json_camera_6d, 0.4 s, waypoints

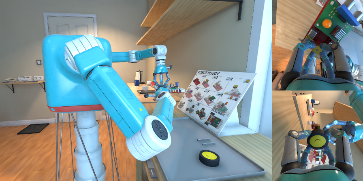R 147 8 849, 6 -18 98, 70 -70 -17, 49, tips 0 -31 122, 31 0 122, 0 31 122, -31 0 122. L 165 -35 903, 10 98 17, 97 -6 -23, 18, tips 0 16 122, 17 0 122, 0 -16 122, -15 0 123. Base. Camera 1111, -1 -98 -17
{"right": {"position": [0.147, 0.008, 0.849], "rotation": [-0.715, -0.693, -0.088, 0.697, -0.697, -0.171], "gripper": 0.049, "thumb": [0.000, -0.031, 0.122], "index": [0.031, 0.000, 0.122], "middle": [0.000, 0.031, 0.122], "ring": [-0.031, 0.000, 0.122]}, "left": {"position": [0.165, -0.035, 0.903], "rotation": [0.210, -0.189, 0.959, 0.972, -0.063, -0.225], "gripper": 0.018, "thumb": [0.000, 0.016, 0.122], "index": [0.017, 0.000, 0.122], "middle": [0.000, -0.016, 0.122], "ring": [-0.015, 0.000, 0.123]}, "base": [0.000, 0.000, 0.000]}

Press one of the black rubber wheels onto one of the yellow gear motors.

{"right": {"position": [0.148, 0.010, 0.844], "rotation": [-0.716, -0.693, -0.089, 0.696, -0.697, -0.174], "gripper": 0.034, "thumb": [0.000, -0.005, 0.110], "index": [-0.006, 0.002, 0.102], "middle": [0.000, -0.006, 0.102], "ring": [0.006, 0.002, 0.101]}, "left": {"position": [0.164, -0.035, 0.902], "rotation": [0.211, -0.188, 0.959, 0.972, -0.066, -0.227], "gripper": 0.004, "thumb": [-0.001, -0.010, 0.103], "index": [-0.018, -0.007, 0.094], "middle": [-0.003, 0.018, 0.098], "ring": [0.017, -0.007, 0.100]}, "base": [0.000, 0.000, 0.000]}
